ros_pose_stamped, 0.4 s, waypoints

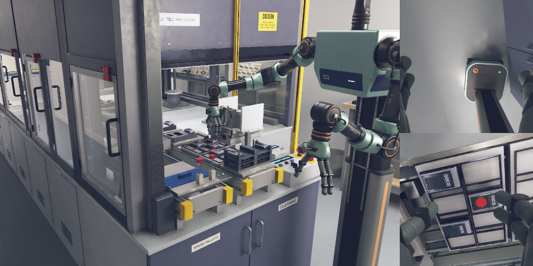R 388 -642 248, 0 1 -100, -11 99 0, 69, tips 0 -44 145, 12 42 146, -12 42 146. L 428 229 310, 13 1 -99, 2 -100 0, 126, tips 0 75 145, 12 -74 147, -12 -74 147. Base. Camera 1184 1062 798, -37 -88 -29, -92 39 0
right_pose: {position: {x: 0.3876, y: -0.6421, z: 0.2485}, orientation: {x: -0.057, y: 0.998, z: 0.003, w: 0.002}}
right_gripper: {position: 0.0692}
right_thumb: {thumb_x: 0.0000, thumb_y: -0.0440, thumb_z: 0.1455}
right_index: {index_x: 0.0115, index_y: 0.0423, index_z: 0.1462}
right_middle: {middle_x: -0.0115, middle_y: 0.0423, middle_z: 0.1462}
left_pose: {position: {x: 0.4283, y: 0.2295, z: 0.3101}, orientation: {x: -0.998, y: -0.008, z: -0.065, w: 0.003}}
left_gripper: {position: 0.1261}
left_thumb: {thumb_x: 0.0000, thumb_y: 0.0751, thumb_z: 0.1454}
left_index: {index_x: 0.0115, index_y: -0.0741, index_z: 0.1465}
left_middle: {middle_x: -0.0115, middle_y: -0.0741, middle_z: 0.1465}
base: {forward: 0.0000, left: 0.0000, turn_left: 0.000}

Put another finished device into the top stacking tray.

right_pose: {position: {x: 0.3754, y: -0.6869, z: 0.2425}, orientation: {x: -0.134, y: 0.991, z: -0.001, w: -0.001}}
right_gripper: {position: 0.0693}
right_thumb: {thumb_x: 0.0000, thumb_y: -0.0435, thumb_z: 0.1454}
right_index: {index_x: 0.0115, index_y: 0.0426, index_z: 0.1462}
right_middle: {middle_x: -0.0115, middle_y: 0.0427, middle_z: 0.1462}
left_pose: {position: {x: 0.4291, y: 0.2290, z: 0.3105}, orientation: {x: -0.998, y: -0.008, z: -0.065, w: 0.002}}
base: {forward: 0.0005, left: 0.0001, turn_left: 0.000}
